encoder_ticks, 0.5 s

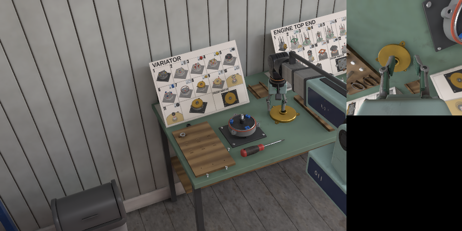R joints 99 77 90 90 0 -77 17, -53 -614 60, -1 1 -100, 90 -45 -1, 46. Torso joints 673. Base. Camera 714 546 1120, -20 -76 -62, -94 33 -11
3178,2925,90,90,2042,1167,2244,46,673,0,0,2048

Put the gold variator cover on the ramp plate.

3226,2910,104,104,2049,1186,2181,46,673,0,0,2048
